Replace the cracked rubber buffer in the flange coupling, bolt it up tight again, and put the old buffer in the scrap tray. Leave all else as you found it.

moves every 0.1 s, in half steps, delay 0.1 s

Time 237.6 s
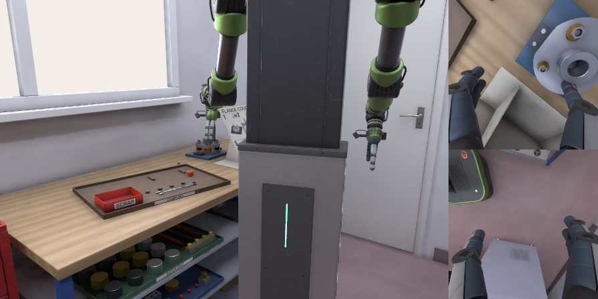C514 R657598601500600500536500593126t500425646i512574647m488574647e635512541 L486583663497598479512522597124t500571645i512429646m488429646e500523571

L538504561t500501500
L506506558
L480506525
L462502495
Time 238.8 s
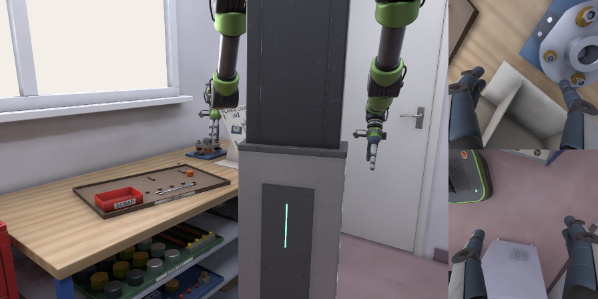C514 R657598601500600500536500593126t500425646i512574647m488574647e635512541 L491583664497598478512522597124t500571646i512429646m488429646e501520575

L480506525
L462502495
L454498482
L457492460
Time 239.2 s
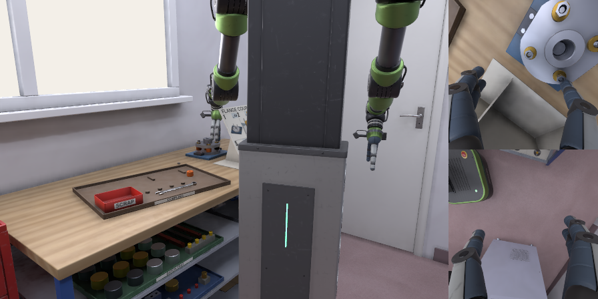C514 R658599601500600499536500593126t500425646i512574647m488574647e635512541 L489584671497598478513522597126t500575644i512429646m488429646e499517579

L474492440t500494502
L516492443t500492503
L552492468
L557496523t500499500
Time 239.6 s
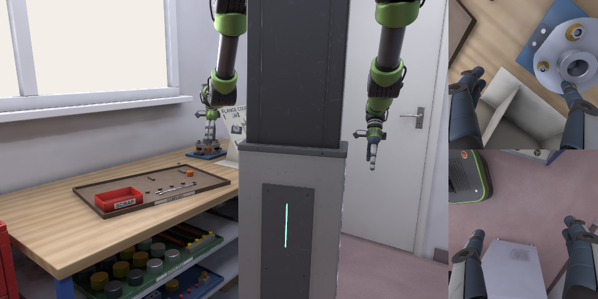C514 R657598601500600500536500593126t500425646i512574647m488574647e635512541 L486583663497598479512522597124t500571646i512429646m488429646e500523571

L538504561
L506506558t500502499
L482506526t500501500
L462502495t500501500
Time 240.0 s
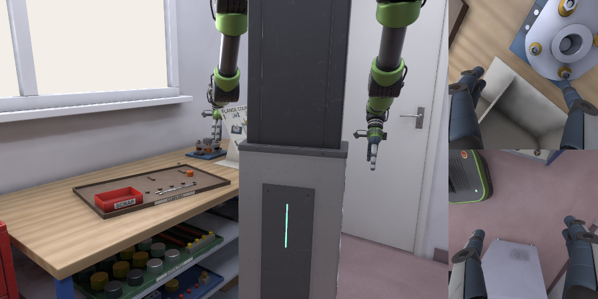C514 R658599601500600500536500593126t500425646i512574647m488574647e635512541 L492583671497597477512523597125t500571645i512429646m488429646e501517580

L454496482
L457492460
L475490441t500495502
L517492441t500493502
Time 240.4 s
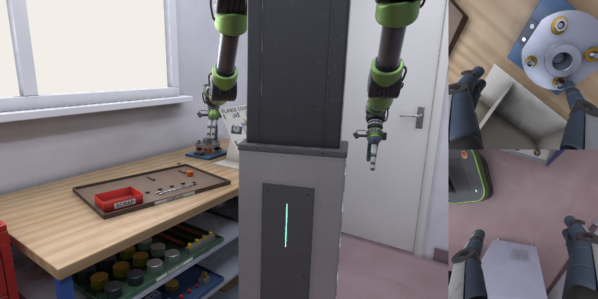C514 R657599601500600500536500593126t500425646i512574647m488574647e635512541 L485583668497598479513522597126t500577644i512429646m488429646e498520576

L553492466t500495502
L557496520t500498501
L538504561t500501500
L506506558
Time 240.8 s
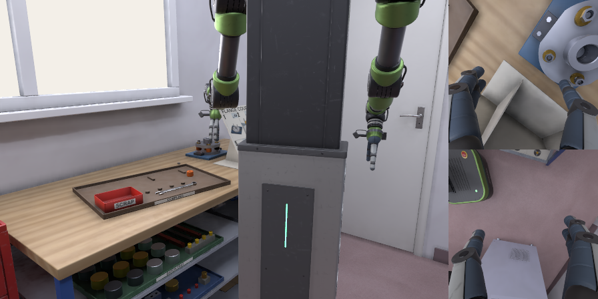C514 R657599601500600500536500593126t500425646i512574647m488574647e635512541 L491582665497598478512522597124t500570646i512429646m488429646e501520576

L480506525
L462502495
L454498482
L459492461
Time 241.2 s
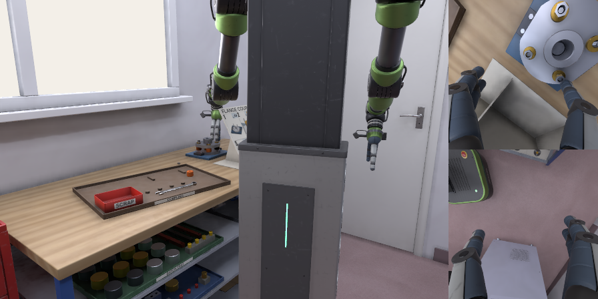C514 R658599601500600499536500593126t500425646i512574647m488574647e635512541 L489584671497597478513522597126t500575644i512429646m488429646e499517579

L475492441t500495502
L517492441t500493502
L551492465t500494502
L557496520t500498501
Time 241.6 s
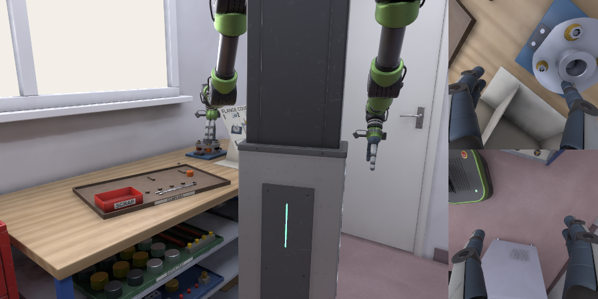C514 R657598601500600500536500593126t500425646i512574647m488574647e635512541 L488582663497598479512522597124t500571646i512429646m488429646e500523572

L538504561t500501500
L506508558
L481506523
L462502495
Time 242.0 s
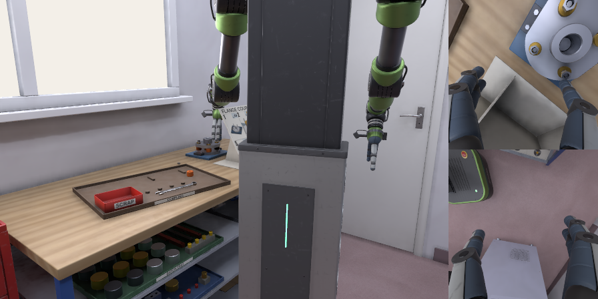C514 R658599601500600500536500593126t500425646i512574647m488574647e635512541 L492583671497597477512523597125t500571646i512429646m488429646e501517580

L454496482
L457492460
L474492440500500500500
L499490438
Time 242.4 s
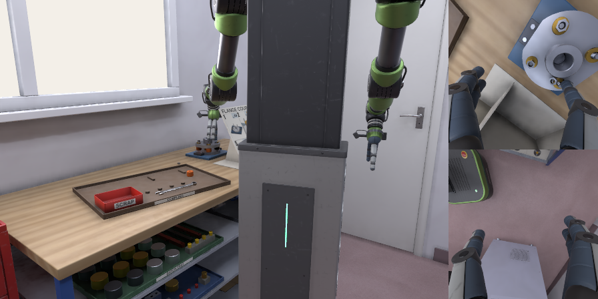C514 R657599601500600500536500593126t500425646i512574647m488574647e635512541 L485583666497598478513522597126t500572645i512429646m488429646e498520575

L517490451
L522492469
hold
L506496492
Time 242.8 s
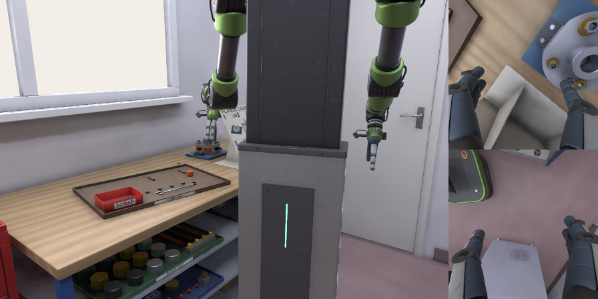C514 R658599601500600500536500593126t500425646i512574647m488574647e635512541 L487582660497598478513522597125t500572646i512429646m488429646e500525569

hold
hold
hold
hold
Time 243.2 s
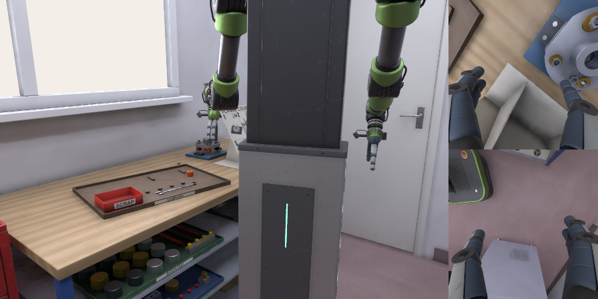C514 R657599601500600500536500593126t500425646i512574647m488574647e635512541 L487582659497597478513522597125t500572646i512429646m488429646e500525569

hold
hold
L499498504
L499498512
L498500520
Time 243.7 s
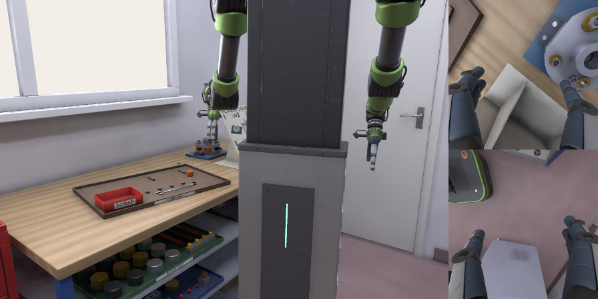C514 R657599601500600500536500593126t500425646i512574647m488574647e635512541 L487582661497597478513522597125t500572646i512429646m488429646e500524570

L497504522
L497508518
L500510507
L501508498
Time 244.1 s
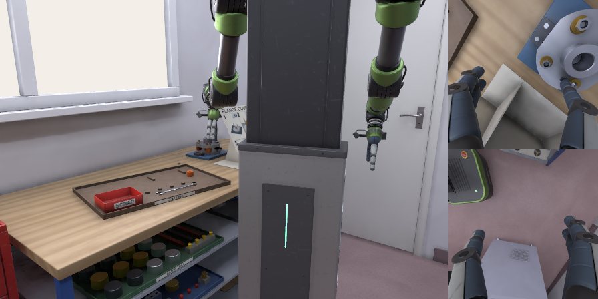C514 R657599601500600500536500593126t500425646i512574647m488574647e635512541 L487584664497597478513523597125t500572646i512429646m488429646e499522573

L502504494
L504502488
L503500482
L505500479
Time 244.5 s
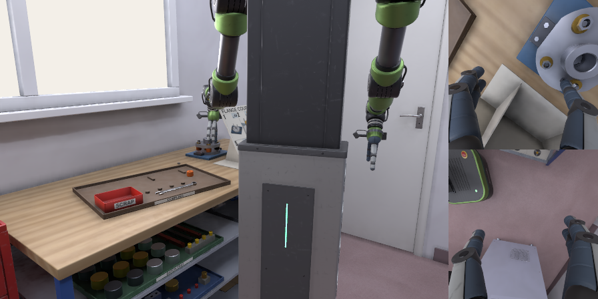C514 R657599601500600500536500593126t500425646i512574647m488574647e635512541 L487584663497598478513522597126t500572645i512429646m488429646e500523572

L503500478
L503498482
L502492487
L501478491
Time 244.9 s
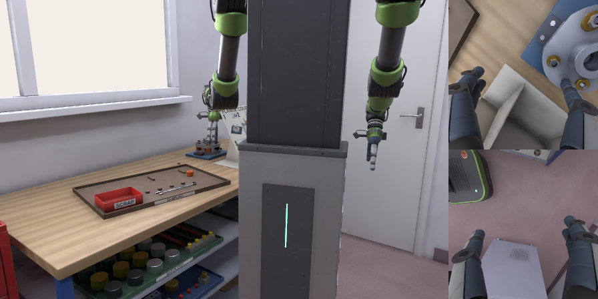C514 R657599601500600500536500593126t500425646i512574647m488574647e635512541 L487584660497598478513522597126t500572645i512429646m488429646e500525569

L501462496
L501456498
L501460498
L502474497
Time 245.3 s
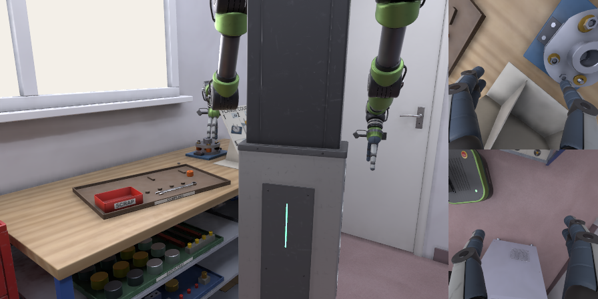C514 R657599601500600500536500593126t500425646i512574647m488574647e635512541 L487578660497598478513522597125t500572646i512429646m488429646e500524569

hold
L501494496
hold
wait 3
L496498502502502501500t500492500i500509500m500509500
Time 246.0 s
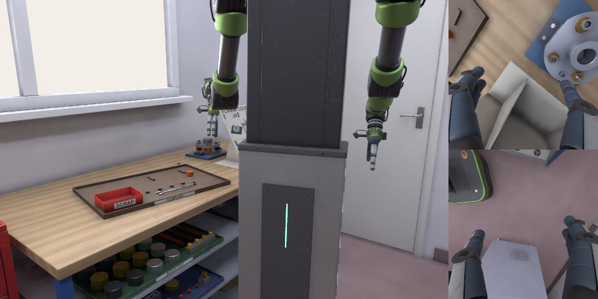C514 R657599601500600500536500593126t500425646i512574647m488574647e635512541 L487576660497597478513522597125t500572646i512429646m488429646e500524569

L493498507502504501500t500488500i500513500m500512500
L484498516504506501500t500489500i500512500m500512500
L477500523507510500500t500489500i500512500m500511500
L471500528510512500500t500489500i500512500m500512500
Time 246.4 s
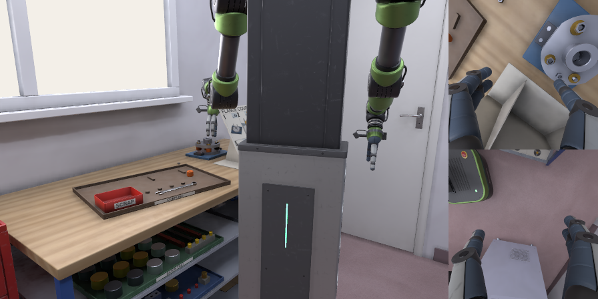C514 R657599601500600500536500593126t500425646i512574647m488574647e635512541 L485577662496598480516521597098t500559646i512444647m488443647e499523571

L468500531512514501500t500489500i500512500m500512500
L467502533512512501500t500489500i500512500m500512500
L467502533510512500500t500489500i500512500m500512500
L467502533510512500500t500489500i500512500m500512500
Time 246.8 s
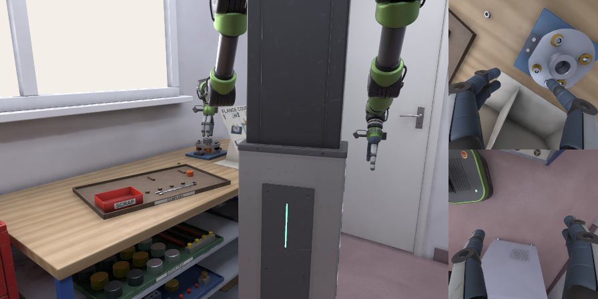C514 R657599601500600500536500593126t500425646i512574647m488574647e635512541 L479577668495599486523515596069t500545646i512459647m488458647e496521574

L468502531510514500500t500489500i500512500m500512500
L467504530510514500500t500488500i500512500m500512500
L467504530510514500500t500488500i500512500m500512500
L465506532511514498500t500487500i500512500m500512500
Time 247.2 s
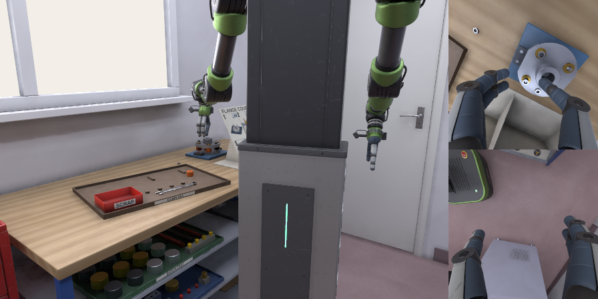C514 R657599601500600500536500593126t500425646i512574647m488574647e635512541 L474578674494599492531510595041t500531646i512473647m488472647e493517578

L468506531511514498500t500496499i500503500m500503500
L468506531510512500500t500486495i500510497m500510497
L472506527508512499500t500497499i500502499m500502499
L475504522507510500500t500487496i500510497m500510497
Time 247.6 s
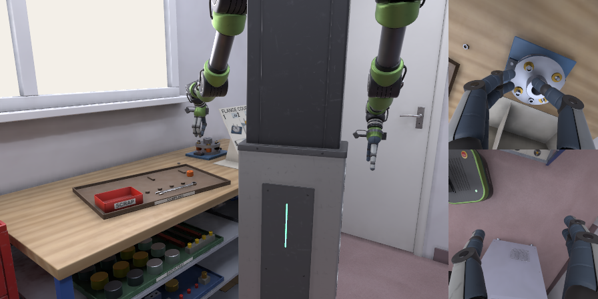C514 R657599601500600500536500593126t500425646i512574647m488574647e635512541 L468580680495600497538505592020t500518643i512482645m488482645e489512583

L482502515t500502502i500499501m500499501
L493500507504504501500t500495499i500504499m500505499
Lt500505503i500496502m500497502
hold
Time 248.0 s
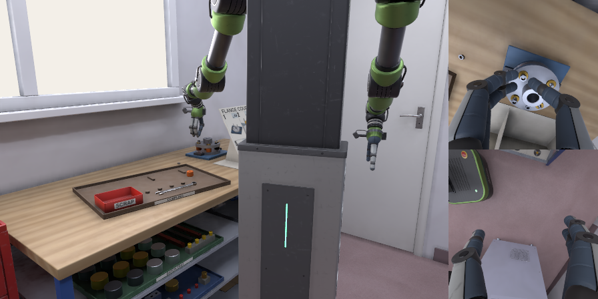C514 R657599601500600500536500593126t500425646i512574647m488574647e635512541 L466581683495600500541502591015t500516644i512484645m488484645e487509585

hold
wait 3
L502500497499504502500
L503502495500510503500
L503506495501520506500
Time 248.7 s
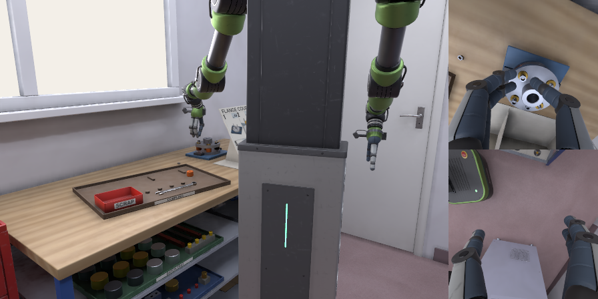C514 R657599601500600500536500593126t500425646i512574647m488574647e635512541 L466581683494600500542502591021t500520646i512481646m488482647e487509585

L503510495501528508500
L505514496502532511500
L505516496502532511500
L505520496501526508500
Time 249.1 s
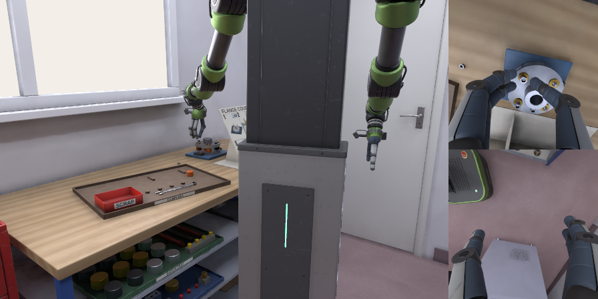C514 R657599601500600500536500593126t500425646i512574647m488574647e635512541 L466583683489599502556504583021t500520646i512481646m488482647e487508586

L502522497501520506500
L502518497
L501514496
hold
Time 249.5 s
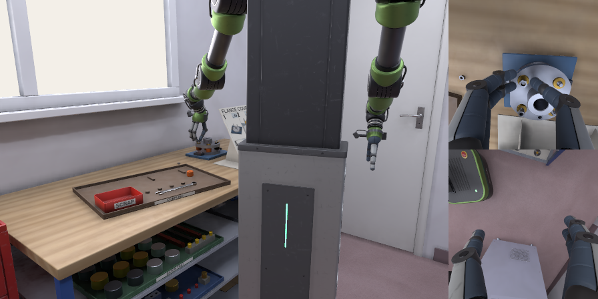C514 R657599601500600500536500593126t500425646i512574647m488574647e635512541 L466587683486599504564506576021t500520646i512481646m488482647e487506588

hold
hold
Lt500495500i500504500m500504500
Lt500494500i500505500m500505500
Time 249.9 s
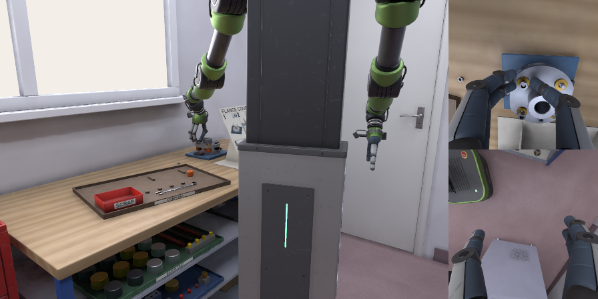C514 R657599601500600500536500593126t500425646i512574647m488574647e635512541 L466588683486599504564506576020t500519646i512482647m488482647e487506588

Lt500494500m500505500
Lt500494500i500505500m500505500
Lt500494500i500505500m500505500
Lt500499500i500505500m500505500
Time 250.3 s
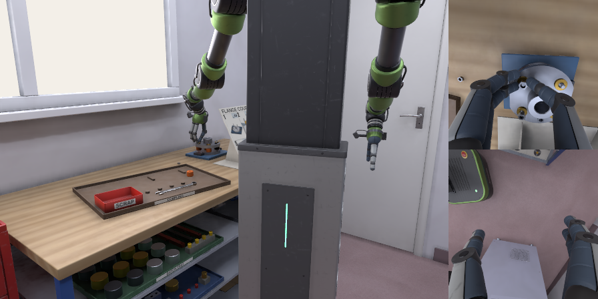C514 R657599601500600500536500593126t500425646i512574647m488574647e635512541 L466588683487599504564506576007t500512646i512488647m488487647e487506588

Li500505500m500500499
Li500505500m500500499
Li500505500
Lt500495498i500501499m500503499
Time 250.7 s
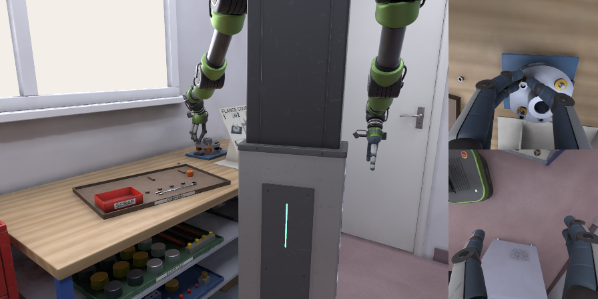C514 R657599601500600500536500593126t500425646i512574647m488574647e635512541 L466588683487599504564506576006t500513646i512493647m488487647e487506588

Lt500491497i500503498m500506498
Lt500488495i500505497m500509497
Lm500510497
L502494494
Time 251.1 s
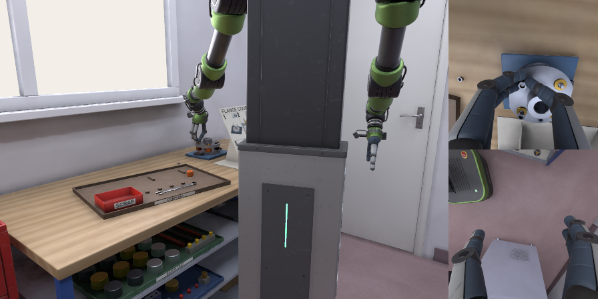C514 R657599601500600500536500593126t500425646i512574647m488574647e635512541 L466588683486599504564506576001t500510645i512498644m488488647e487506588

L502490494m500510496
L502480494
L502470494
L501466496t500495498i500499500m500509496
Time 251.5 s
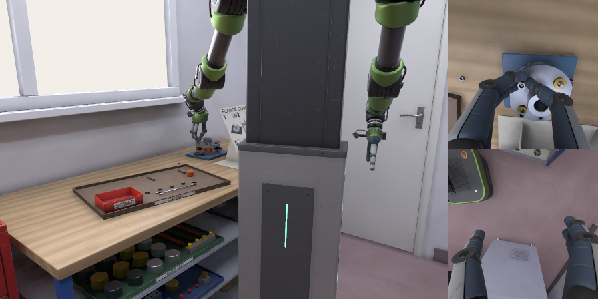C514 R657599601500600500536500593126t500425646i512574647m488574647e635512541 L466586683487599504564506576000t500509645i512498644m488487647e487507587

L502470494t500498499i500497501m500508497
L502478497
hold
hold
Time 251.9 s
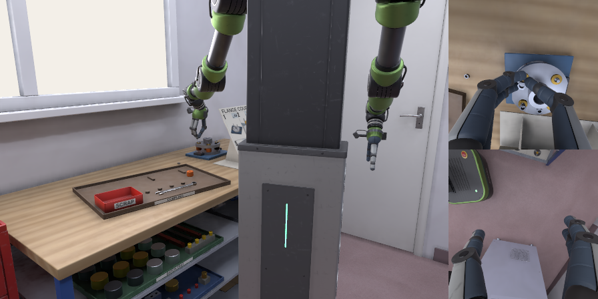C514 R657599601500600500536500593126t500425646i512574647m488574647e635512541 L466582683486599504564506576002t500511645i512496645m488487647e487509585

hold
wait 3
L495496487
L488496472
L476496447
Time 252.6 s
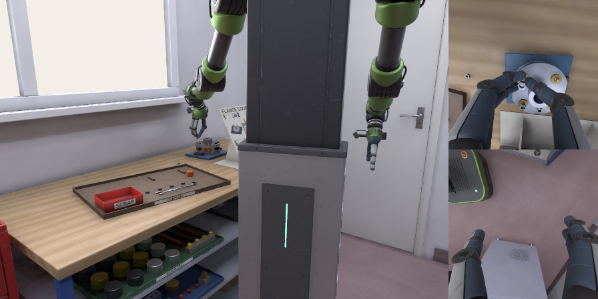C514 R657599601500600500536500593126t500425646i512574647m488574647e635512541 L465582682486599504564506576002t500511645i512496645m488487647e487510584

L468500427501500498500
L463508406
L465518397t500496499m500508497
L467530397t500495499i500501500m500509497
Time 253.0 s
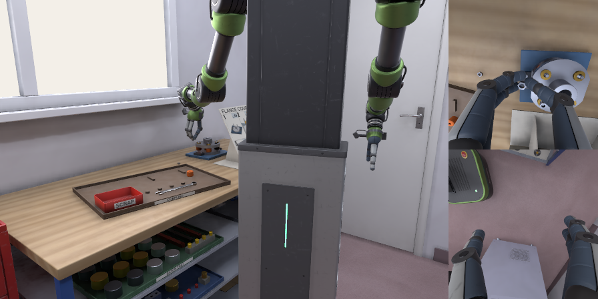C514 R657599601500600500536500593126t500425646i512574647m488574647e635512541 L460583668487599505564505576002t500511645i512496645m488487647e487521571

L473540406499500502500t500494498i500502499m500510496
L479556425t500493497m500511496
L486568446t500496499i500499501m500508497
L493576468t500497499i500498501
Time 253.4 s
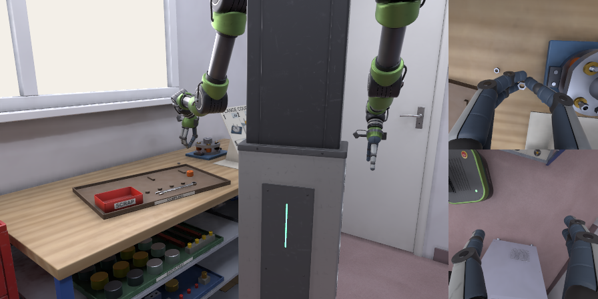C514 R657599601500600500536500593126t500425646i512574647m488574647e635512541 L455594654487599504564505576002t500511645i512496645m488488647e488527561

L499574484
L500560493m500507497
L501544498
L501526498
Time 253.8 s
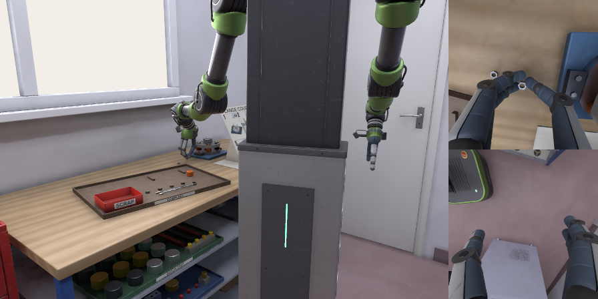C514 R657599601500600500536500593126t500425646i512574647m488574647e635512541 L455604653487599504564506576002t500511646i512495645m488488647e488527561

L501514498t500497499m500505498
Lt500499500m500502500
Lt500501500i500499500m500499500
Lt500503500i500498500m500498500
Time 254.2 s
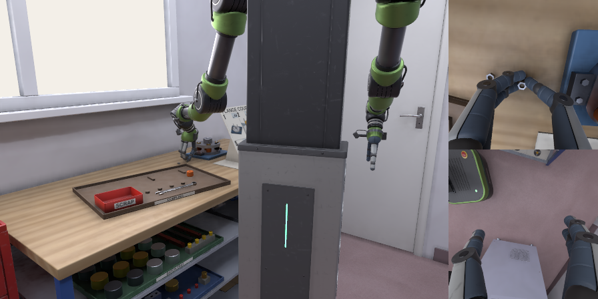C514 R657599601500600500536500593126t500425646i512574647m488574647e635512541 L455605653487599504564506576003t500511646i512495645m488487647e487527562

Lt500504500i500496500m500497500
Lt500505500i500495500m500496500
Lt500510501i500489501m500491500
Lt500510501i500490501m500490500
